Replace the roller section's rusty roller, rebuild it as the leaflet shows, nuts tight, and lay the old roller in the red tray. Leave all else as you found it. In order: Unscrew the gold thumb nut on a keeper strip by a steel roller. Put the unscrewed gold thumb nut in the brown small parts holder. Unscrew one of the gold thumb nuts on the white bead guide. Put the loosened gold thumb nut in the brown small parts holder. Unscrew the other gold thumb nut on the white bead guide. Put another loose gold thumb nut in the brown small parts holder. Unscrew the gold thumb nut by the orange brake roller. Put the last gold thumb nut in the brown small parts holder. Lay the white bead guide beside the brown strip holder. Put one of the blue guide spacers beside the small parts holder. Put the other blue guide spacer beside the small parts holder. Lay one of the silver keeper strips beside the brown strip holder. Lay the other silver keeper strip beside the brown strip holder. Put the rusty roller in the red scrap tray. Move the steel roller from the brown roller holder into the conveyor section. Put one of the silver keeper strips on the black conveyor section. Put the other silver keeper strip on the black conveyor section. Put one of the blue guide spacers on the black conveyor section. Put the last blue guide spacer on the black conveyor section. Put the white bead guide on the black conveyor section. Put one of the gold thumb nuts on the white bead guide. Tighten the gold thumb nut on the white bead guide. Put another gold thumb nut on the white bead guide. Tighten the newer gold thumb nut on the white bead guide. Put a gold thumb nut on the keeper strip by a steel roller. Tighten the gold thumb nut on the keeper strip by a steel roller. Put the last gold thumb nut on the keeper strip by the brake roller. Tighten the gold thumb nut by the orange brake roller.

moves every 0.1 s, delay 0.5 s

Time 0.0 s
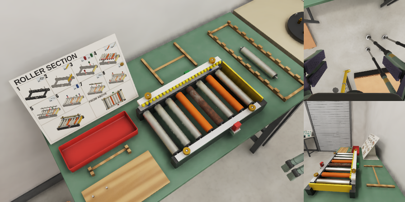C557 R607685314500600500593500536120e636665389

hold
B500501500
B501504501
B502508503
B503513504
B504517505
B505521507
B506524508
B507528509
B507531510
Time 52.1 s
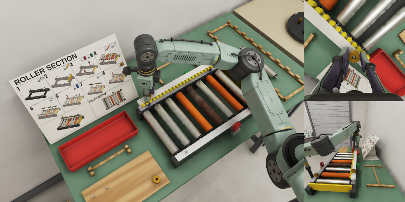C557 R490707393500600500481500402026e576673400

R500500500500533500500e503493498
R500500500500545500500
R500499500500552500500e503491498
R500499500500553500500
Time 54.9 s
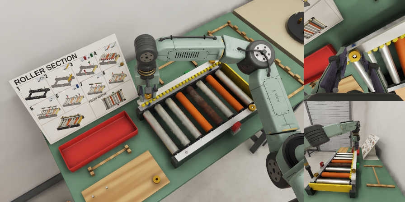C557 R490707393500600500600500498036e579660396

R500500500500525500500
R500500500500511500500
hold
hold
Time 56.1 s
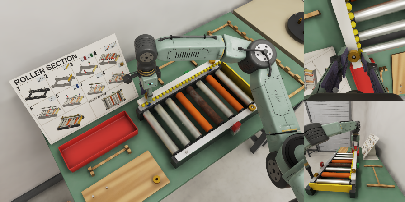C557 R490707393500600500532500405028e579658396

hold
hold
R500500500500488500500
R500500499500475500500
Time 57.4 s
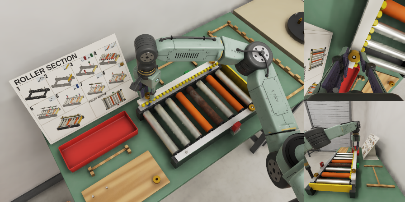C557 R490707393500600500586500450026e579664398

R499500499500450500500e497507502
R499500499500451500500e501495499
R499500499500450500500e501494498
R499500499500450500500
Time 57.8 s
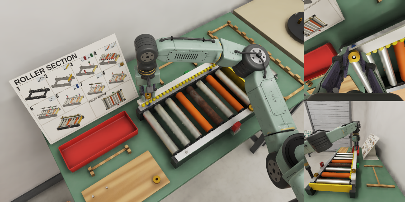C557 R490707393500600500597500524026e578668399

R499500499500450500500e499503500
R499500498500450500500e501493498
R499500498500449500500
R499500498500450500500e499504501
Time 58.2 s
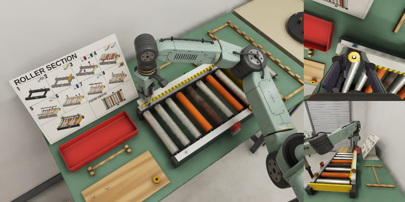C557 R490707394500600500554500584026e577669399

R499500498500450501500e500502501
R500500498500449501500e502494499
R500500498500449500500
R500500498500450500500e499504501
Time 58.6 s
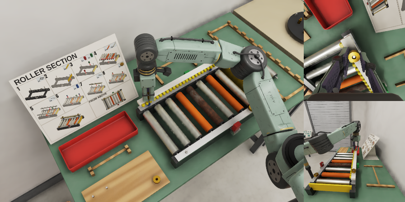C557 R490707394500600500481500598026e577669399

R500500498500450500500e500502501
R500500498500450500500e502494499
R500500498500449500500e502497499
R500500498500449500500
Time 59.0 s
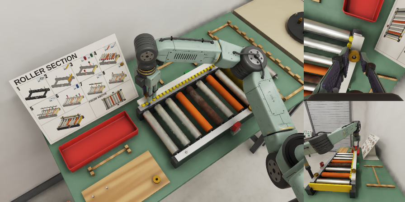C557 R490707394500600500418500558026e577669399

R500500498500450500500e500504501
R500500499500449500500e503494499
R500500499500451500500e502496499
R500500499500460500500
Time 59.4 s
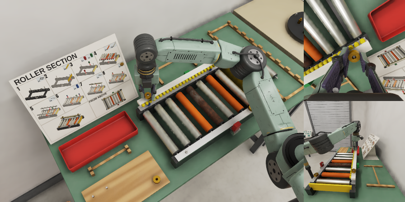C557 R490707394500600500401500486026e577669399

R500500499500470500500
R500500499500483500500
hold
hold
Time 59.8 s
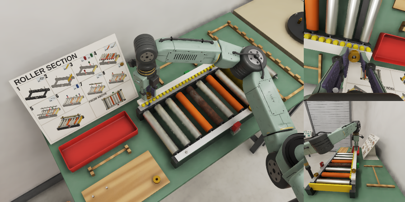C557 R490707393500600500439500421026e577669399

R500500499500500500515
R500500499500500500510e501496499
hold
hold
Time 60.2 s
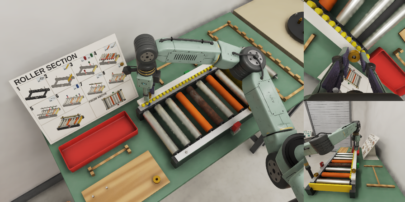C557 R490707393500600500480500402026e576671400

R500500501500503500500
R500500500500513500500
R500500500500525500500
R500500500499539500500e502493499
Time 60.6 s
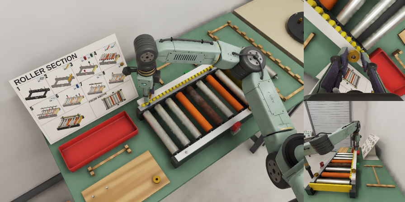C557 R490707393500600500482500402034e576671399

R500500500499549500500
R501500500500553500500e503489497
R500500500500553500500
R500499500500554500500e503488496
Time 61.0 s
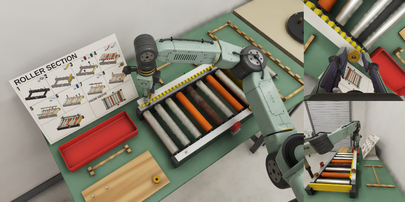C557 R490707393500600500473500404036e577670399

R500500500500554500500
R500500500500553500500e503487496
R500500500500554500500
R500499500500553500500
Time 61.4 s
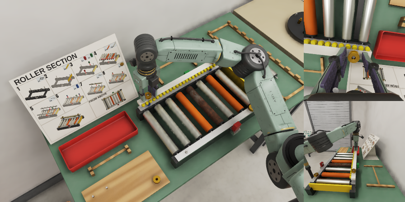C557 R490707393500600500419500442036e578667399

R500500500500554500500e500500500
R500500501500553500500
R500500500499553500500e500502501
R500500500500554500500
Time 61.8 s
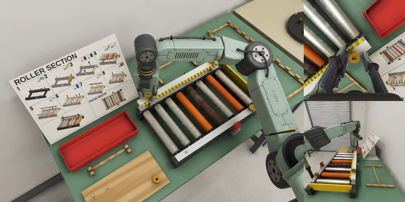C557 R490707393500600500402500521036e579662397

R500500500500552500500
R500500500500553500500e500502500
R501500501500554500500
R500500501500554500500e500501501
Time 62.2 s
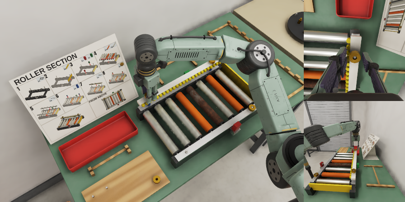C557 R490707393500600500447500585036e579660396

R500499500500553500500
R500501499499553500500
R500501500500553500500e500504501
R500500500500554500500
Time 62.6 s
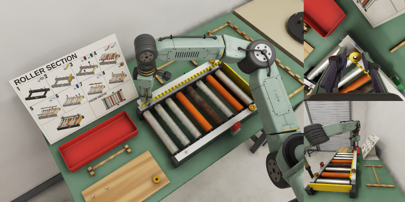C557 R490706393500600500526500597036e579660396

R500500500500553500500
R500499500500554500500e500501500
R500500500500554500500
R500501500500553500500
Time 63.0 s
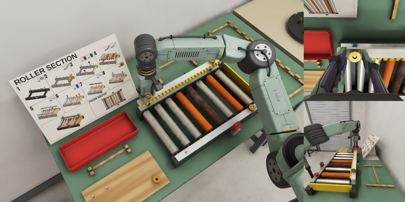C557 R490707393500600500588500547036e579659396

R500499500500552500500e502488495
R500500500500543500500e501495498
R500500500500532501500e500504502
R500501500500518500500
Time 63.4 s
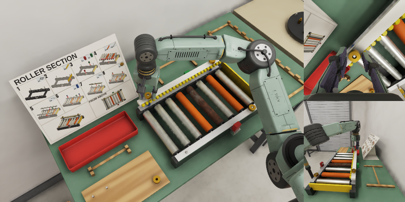C557 R490706393500600500594500467036e579660396

R500500501500506500500
hold
R500500500500499500480
hold
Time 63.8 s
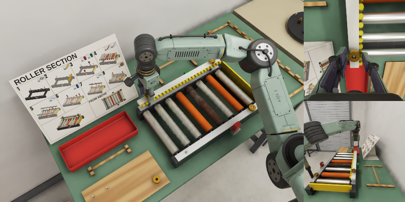C557 R490706393500600500547500412036e579657395

hold
hold
hold
hold
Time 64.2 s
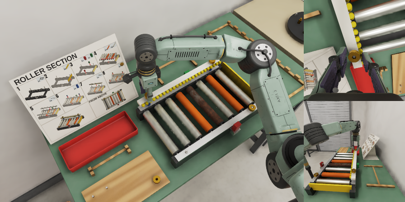C557 R490707393500600500532500405036e579658395

hold
hold
R500500500500489500500
R500500500500476500500
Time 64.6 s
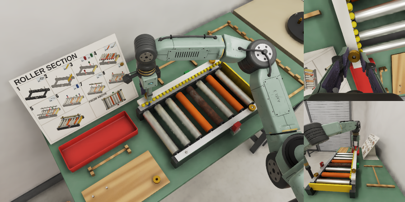C557 R490707393500600500533500406026e579658395

R500499500500464500500
R500499500500454500500e499510504
R500499500500450500500
R500499500500450500500e498510504
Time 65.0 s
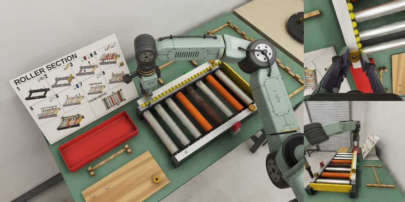C557 R490707393500600500533500406026e579658395

R499499500500450500500
R499499500500451500500e498509502
R499499500500451500500
R499499500500450500500e498509502
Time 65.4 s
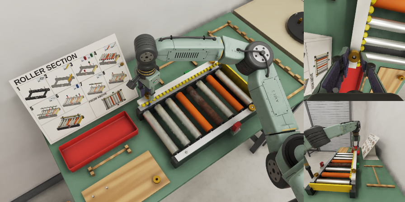C557 R490707393500600500575500434026e579662397

R499499499500450500500
R499499499500450500500e499504501
R499499499500450500500e502494499
R499499499500450500500e501495499
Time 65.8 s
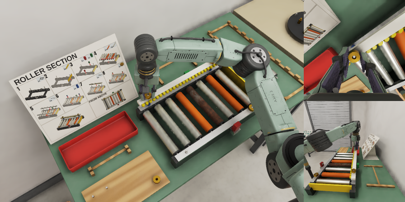C557 R490707393500600500600500504026e578667399

R499499499500451500500
R499499499500450500500e498504500
R499499498500450500500e501493498
R499499498500450500500
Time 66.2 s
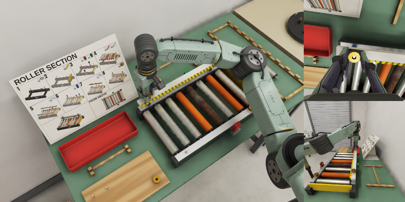C557 R490707393500600500569500572026e577670399

R499499498500450500500e499503501
R500499498500450500500e500502500
R500499498500450500500e502494498
R500499498500450500500e501496499
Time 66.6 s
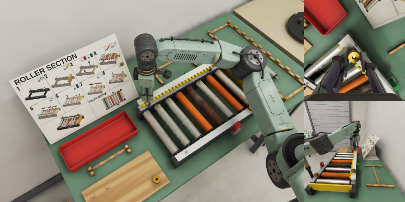C557 R490707394500600500500500600026e577670399

R500499498500449500500
R500499498500449500500e499504501
R500499498500450500500e502493498
R500499498500450500500e502495499
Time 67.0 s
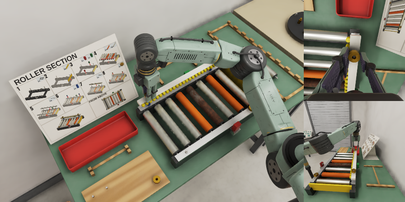C557 R490707394500600500431500573026e577670399

R500499498500450500500
R500499499500449500500e501499500
R500499499500450500500e503493498
R500499499500452500500
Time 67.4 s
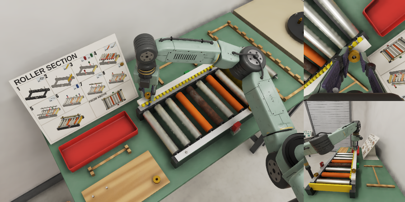C557 R490706394500600500400500505026e576670399

R500499499500459500500e499504501
R500499499500470500500
R500499499500483500500
hold
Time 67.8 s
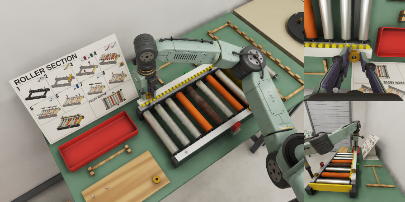C557 R490706393500600500425500434026e577670399

hold
R500499499500500500514
R500499499500500500510
hold
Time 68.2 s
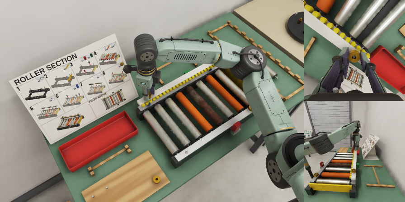C557 R490706393500600500476500403026e577670399

hold
R501500501500502500500
R501500501500513500500
R500500500499526500500e502494498
